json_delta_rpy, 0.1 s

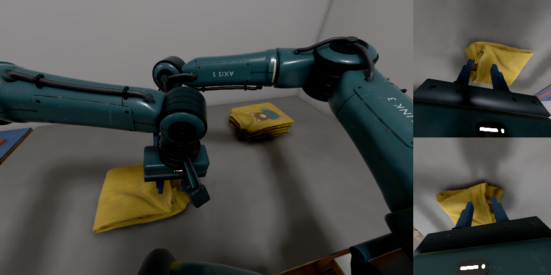R 472 5 876, 0 20 -98, 0 -98 -20, 40. L 344 0 874, 18 19 -97, 0 98 19, 40. Base. Head -14 39. Camera 112 -21 1193, 75 -19 -63, -25 -97 0

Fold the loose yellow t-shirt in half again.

{"right": {"position": {"x": -0.4, "y": 7.1, "z": 1.9}, "rotation": {"roll": -2.9, "pitch": -0.1, "yaw": -0.1}}, "left": {"position": {"x": -0.2, "y": 7.3, "z": 2.4}, "rotation": {"roll": -3.0, "pitch": 0.2, "yaw": -0.5}}}
